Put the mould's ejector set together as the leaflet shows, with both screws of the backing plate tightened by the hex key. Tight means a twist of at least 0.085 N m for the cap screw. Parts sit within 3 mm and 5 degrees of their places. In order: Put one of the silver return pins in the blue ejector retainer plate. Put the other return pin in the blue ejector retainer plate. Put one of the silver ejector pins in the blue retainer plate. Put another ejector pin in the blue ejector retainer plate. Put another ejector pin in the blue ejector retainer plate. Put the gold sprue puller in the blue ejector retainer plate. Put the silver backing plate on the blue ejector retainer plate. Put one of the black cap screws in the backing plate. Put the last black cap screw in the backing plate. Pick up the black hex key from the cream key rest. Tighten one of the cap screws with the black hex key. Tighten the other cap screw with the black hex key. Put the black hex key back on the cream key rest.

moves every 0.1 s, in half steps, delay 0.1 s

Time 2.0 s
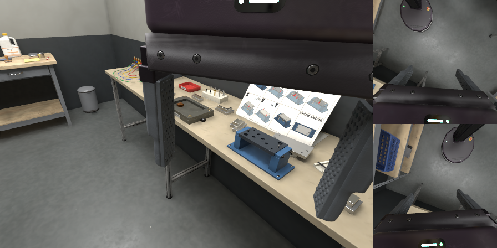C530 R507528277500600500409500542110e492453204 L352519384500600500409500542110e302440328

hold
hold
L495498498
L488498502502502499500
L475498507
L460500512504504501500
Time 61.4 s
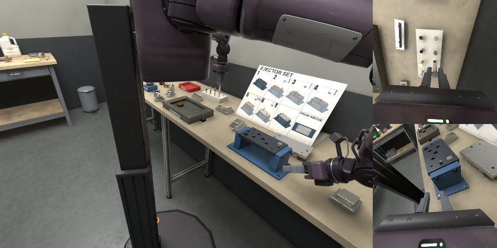C530 R584612372451557566587528540026e567508305 L558600564500600500580500560015e498514526

L498464494500502500500e499480504
L499460492502504499500
L499464475500506500500
L497472455500510500500
L495482438500516500500e477474506
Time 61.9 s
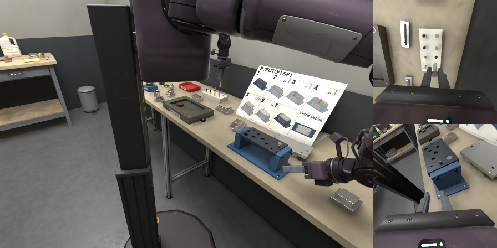C530 R584612372451557566587528540026e567508305 L558592560500600500583500556015e495508527

L493492426500522500500
L495496421500522500500
L497498420498522501500
L500498422497522499500
L501496425500522500500
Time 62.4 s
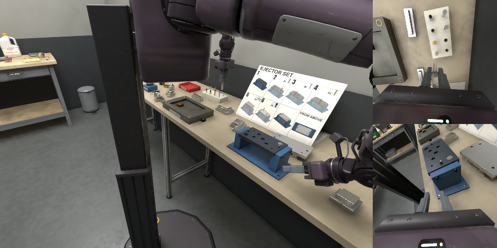C530 R584611371451557566587528540026e567508305 L558590540500600500592500539015e488502529

L499496426500522500500
L500494423500522500500
L498494424500522500500
L498494424500522500500
L498496424500522500500
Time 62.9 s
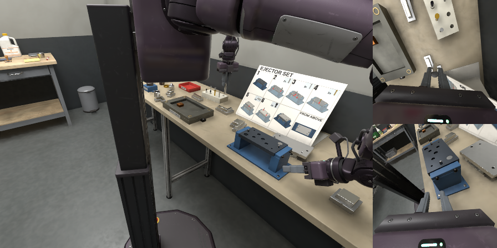C530 R584612372451557566587528540026e567508305 L558589520500600500598500518015e488502529

L500496423500522500500
L500496423497522499500e524518496
L497496425498522501500e528512496
L498496424500522500500e535512496
L498494424500522500500e541504496
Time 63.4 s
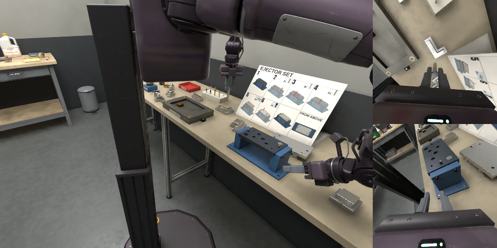C530 R584611371451557566587528540026e567508305 L559589499500600500600500497015e492506528

L498494424500522500500e545502495
L499494426500522500500e552504490
L499498426500522500500e555502489
L499498426500522500500e560500485
L499498426500522500500e562502482
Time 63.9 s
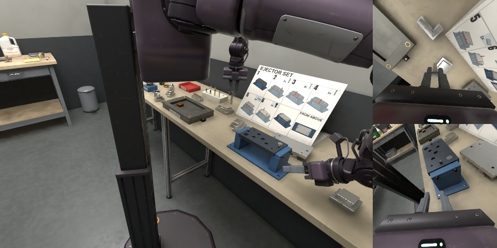C530 R584612371451557566587528540026e567508305 L559588479500600500597500476015e504506526

L497498425500522500500e563500480
L497498425500522500500e566496477
L499498426498522501500e570488471
L500498428498522501500e571482466
L500496428499522498500e571480460
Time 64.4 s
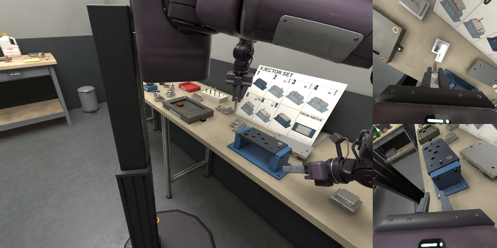C530 R584612371451557566587528540026e567508305 L559588458500600500590500456015e522505520

L497494427499522498500e574474450
L497496427500522500500e574468446
L497496427500522500500e572466438
L498494424500522500500e568466434
L499494426498522501500e561462427
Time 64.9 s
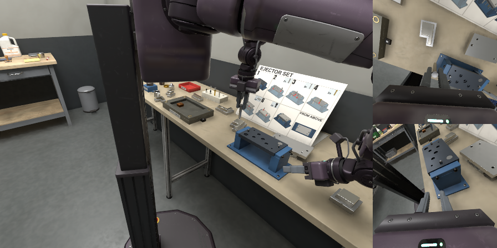C530 R584612371451557566587528540026e567508305 L560587438500600500578500438015e541497507

L500494428498520501500e554460424
L498496435500518500500e545464429
L497496444499518498500e533480437
R498498501 L498498454499516498500
L497498463498512501500
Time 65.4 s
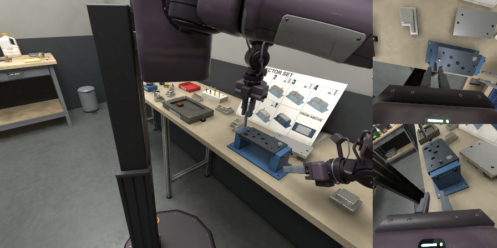C530 R584612371451557566587528540026e567508305 L560587420501600500565500424015e555488488

L497498469498508501500
L499502475500506500500
L498508482500506500500
L497512492
L496512499
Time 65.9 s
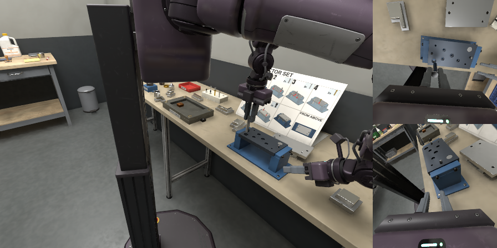C530 R584612371451557566587528541026e567508305 L560588412500600500560500420015e559489479

L494510502499500498500
L495506504
L497504503
hold
hold
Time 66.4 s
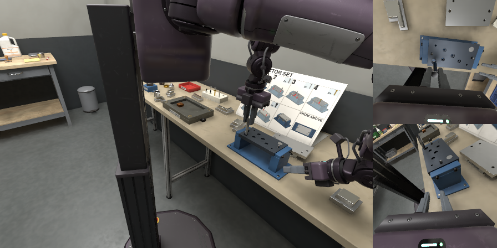C530 R584612371451557566587528540026e567508305 L560590412501600500560499420015e559491479

hold
hold
L497498503
L496500506
L498500507
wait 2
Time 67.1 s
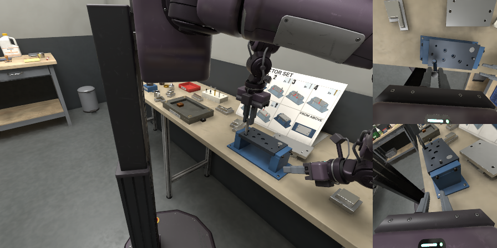C530 R584612371451557566587528540026e567508305 L560591413501600500560499420015e559491480

L496498501
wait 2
L499500504
hold
L500502506
L500504506
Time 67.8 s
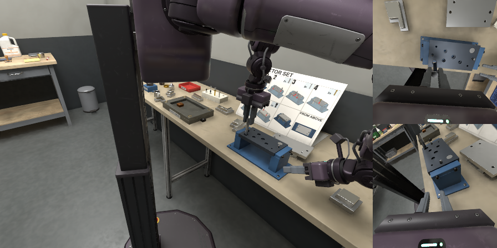C530 R584612371451557566587528540026e567508305 L560591413501600500560499420015e559491480

L498504505
L498502505
hold
hold
hold
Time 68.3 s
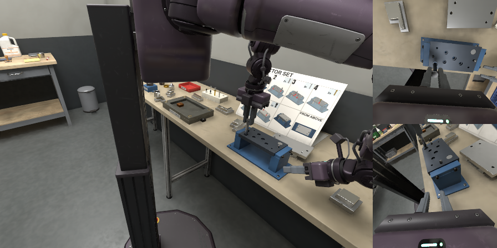C530 R584612371451557566587528540026e567508305 L560592414501600500560499420015e558491481

L498502501
hold
L496502501
L497504503
L497504503
L497504503
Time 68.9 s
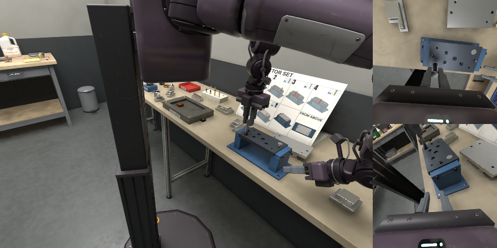C530 R584612371451557566587528540026e567508305 L560593414501600500560500420015e559492481

L496504501
L498504501
L499504503
hold
L499502503
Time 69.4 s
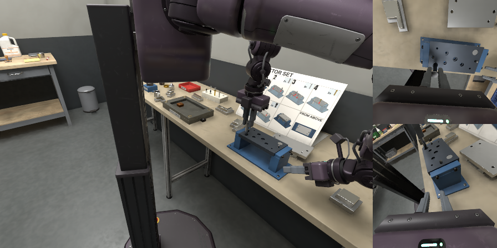C530 R584612371451557566587528540026e567508305 L560594414500600500560499420015e559493480

hold
hold
hold
L496502501
L496506501
L497512503
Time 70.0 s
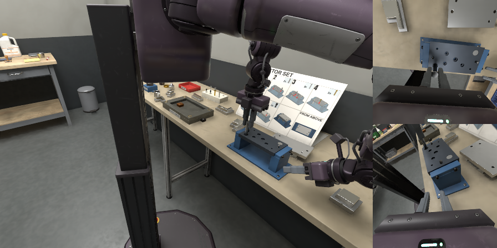C530 R584612371451557566587528540026e567508305 L561595414501600500560499420015e559493480

L497514503
L497516503
L496516501
L496516501
L497516503
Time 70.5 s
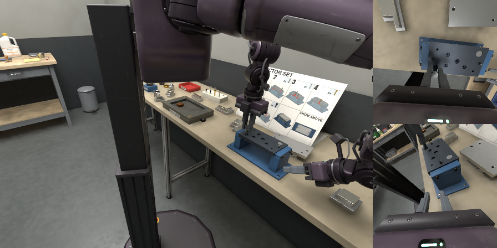C530 R584612371451557566587528540026e567508305 L561599414501600500560499420015e559496480

L497516503
L496512501
L496508501
L497504503
L497502503
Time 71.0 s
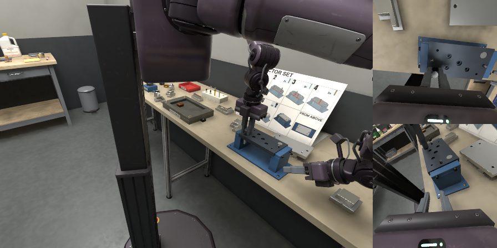C530 R584612371451557566587528540026e567508305 L561603414501600500560499420015e559498479

hold
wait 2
L497498503500500500515
L497498503500500500512
hold
hold
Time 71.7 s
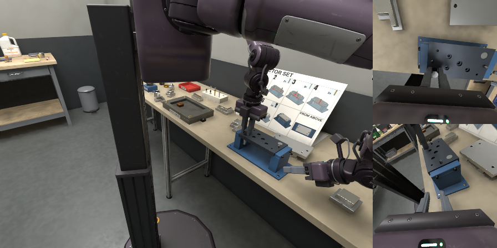C530 R584612371451557566587528540026e567508305 L561604414501600499560499420017e559499479

hold
hold
hold
hold
L498500501
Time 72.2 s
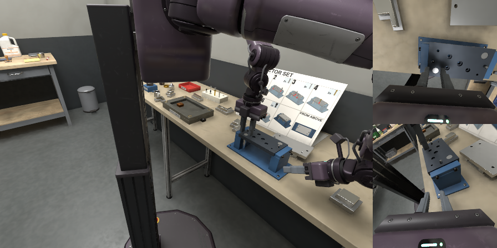C530 R584612371451557566587528540026e567508305 L560603414501600500560499420027e559499479

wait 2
L496492501
L496482501
L498472501e501478497
L497466503500498500500
L496464518500494500500
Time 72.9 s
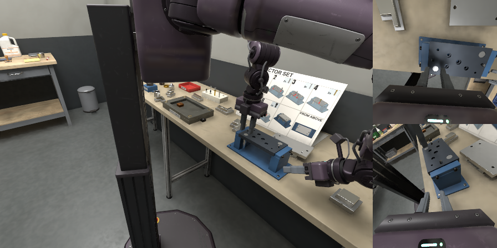C530 R584612371451557566587528541026e567508305 L560600414501600500560499420027e559496479

L497468539500488500500
R497498503 L496484561500480500500
L497498580500474500500
L497502592500470500500
L496502597500468500500
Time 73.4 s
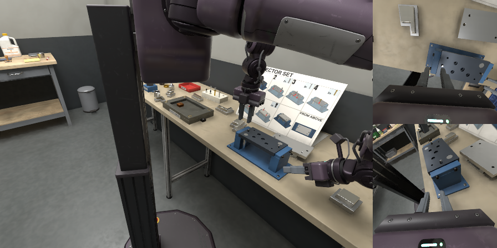C530 R584612371451557566587528540026e567508305 L560594426501600500571499429027e553492492

L494502598500468500500e439490575
L494504598500466500500
L496504597500466500500
L494506598501466502500
L493504600500466500500
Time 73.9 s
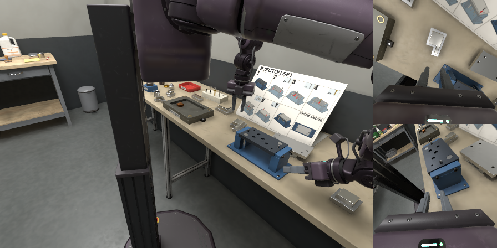C530 R584612371451557566587528540026e567508305 L559595453501600500589499455027e534491514

L492502603500466500500
L492502603502466499500
L493504600502468499500
L494504596500468500500
L493502594500466500500
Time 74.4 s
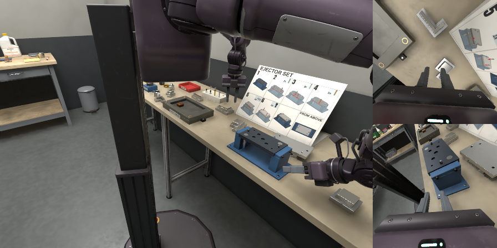C530 R584612371451557566587528540026e567508305 L558597481501600500599499486027e510492526

L494502596500466500500
L495502599502466499500
L494500598503466501500
L496500597500466500500
L496500597500466500500
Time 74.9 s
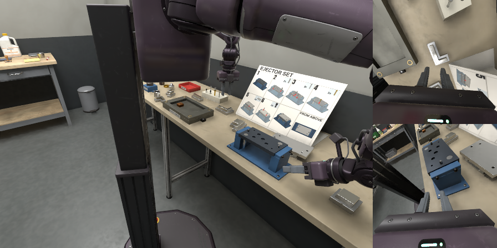C530 R584612371451557566587528540026e567508305 L557598508500600500598500519027e494494529

L494500596500466500500
L495502593502468499500
L496504591502468499500
L498504579500472500500
L500504566500480500500
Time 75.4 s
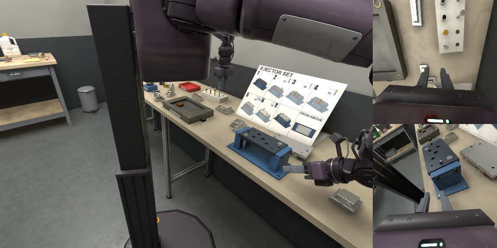C530 R584612371451557566587528540026e567508305 L556599535500600500587500549027e490494529

L498514547502486499500
L497522533502490499500
L497522520
L496518512
L498512507
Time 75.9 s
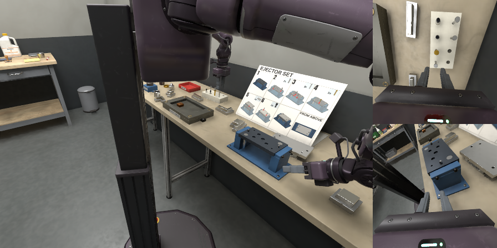C530 R584612371451557566587528540026e567508305 L556603548500600500580500559027e494495529

L497506503
L498502501
hold
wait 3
L499496496
L498496494
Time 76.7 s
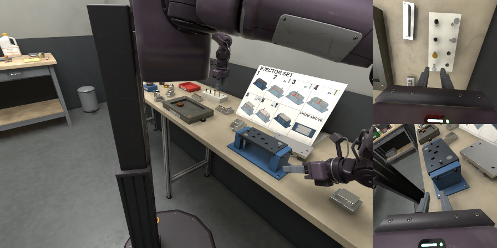C530 R584612371451557566587528540026e567508305 L556606550500600500580500559027e496496529

L498496494
hold
L499498496
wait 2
L497500497
L497504497
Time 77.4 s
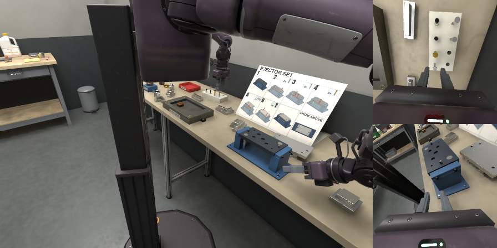C530 R584612371451557566587528540026e567508305 L556606549501600500580500559027e495496529

L497510497
L497514497e519498500
L497516499
L500514500
L497516499
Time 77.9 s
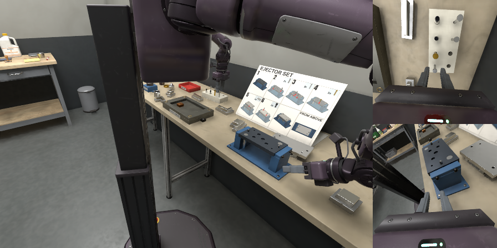C530 R584612371451557566587528540026e567508305 L556610549500600500580500559027e497496529

L497512497
L497508497
L497504497
L499500496
hold
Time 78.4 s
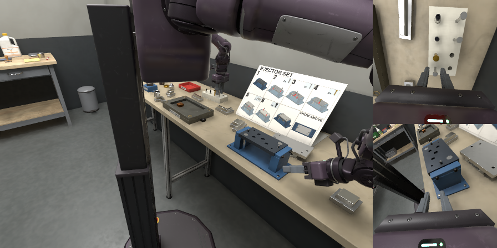C530 R584612371451557566587528540026e567508305 L555613549500600500580500559027e499497528

hold
L497498499500500500472
hold
L499498498
hold
hold
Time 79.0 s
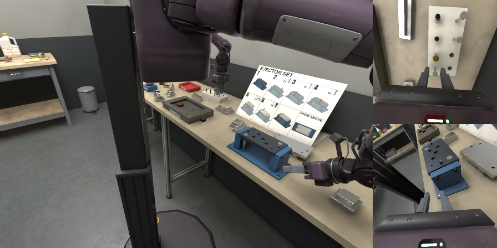C530 R584612371451557566587528540026e567508305 L556613549500600500581500559027e499497528

hold
hold
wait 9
L497494497
L497488497
L497484499
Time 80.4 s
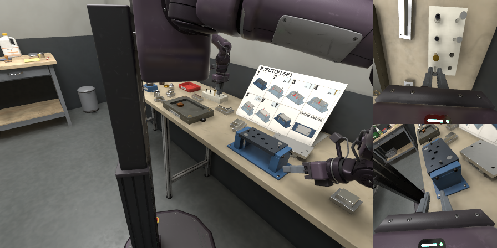C530 R584612371451557566587528540026e567508305 L555612549500600500581500559010e499497528

L497480499
L499478496
L499478496
L497480499
L497480499
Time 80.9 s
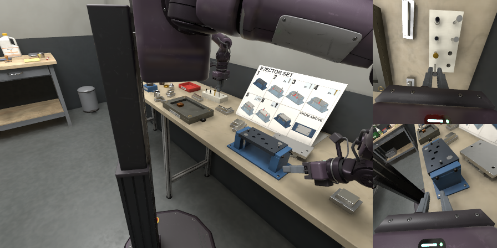C530 R584612371451557566587528540026e567508305 L556607549501600500581500559010e497496529

L497480497
L499478496
L499482498
L498486501
L497488499
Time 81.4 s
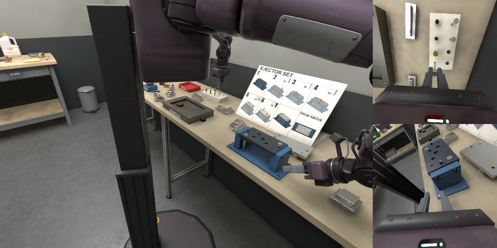C530 R584612371451557566587528540026e567508305 L555603549500600500581500559010e494495529

L499492498
L499494498
hold
hold
hold
L497492497
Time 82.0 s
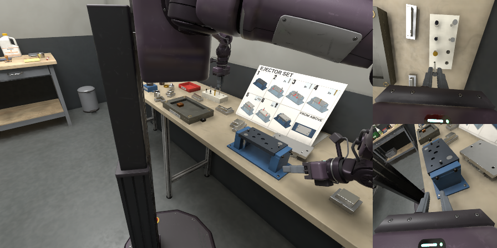C530 R584612371451557566587528540026e567508305 L556602549500600500580500559010e494495529

L497486497
L499478496
L499470496
L498462494
L499460490500504500500
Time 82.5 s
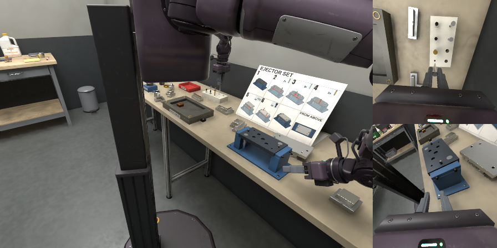C530 R584612371451557566587528540026e567508305 L556596549501600500581500559010e492494529

L503466471500508500500
L503474450501512502500
L507484430501518502500
L507492419500524500500
L510496416500526500500
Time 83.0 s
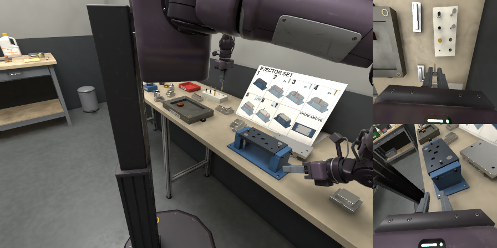C530 R584612371451557566587528540026e567508305 L557590537500600500587500549010e489493529

L510498414500524500500
L507496413500524500500
L507494413499526498500
L509494412497526499500
L509496412498524501500e545492497
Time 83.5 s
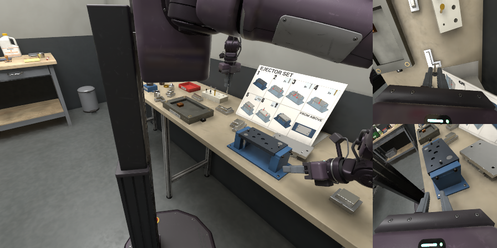C530 R584612371451557566587528540026e567508305 L560589513501600500596499526010e492493529

L510498414500524500500e551490495
L508498416500524500500e552494492
Re501504502 L507498419500526500500e555494489
L509496418500526500500
L509494418500524500500
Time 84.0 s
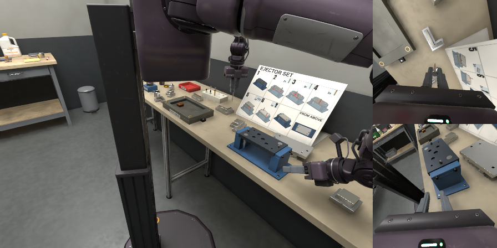C530 R584612371451557566587528540026e567508306 L563589490500600500600500502010e504492528

L506496415500524500500
L510498414500526500500
L510498414498526501500
L510498416497524499500e569498463
L509498418499524498500e571494456
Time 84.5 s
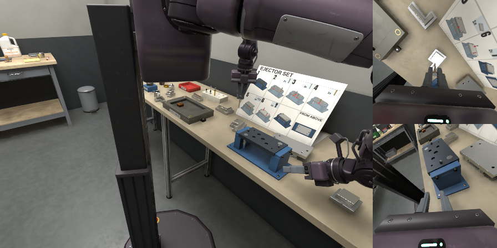C530 R584612371451557566587528540026e567508305 L567588467500600500598500479010e522491521

L509496418500526500500
L508496416500524500500
L509498418500524500500
L510500420500526500500
L509500418498526501500
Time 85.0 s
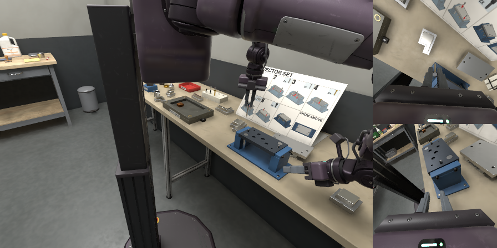C530 R584612371451557566587528540026e567508305 L570588444500600500590500456010e541491508

L510498416497524499500e551498435
L508496416499524498500
L507498417499524498500
L507500417500524500500
L505498420500524500500
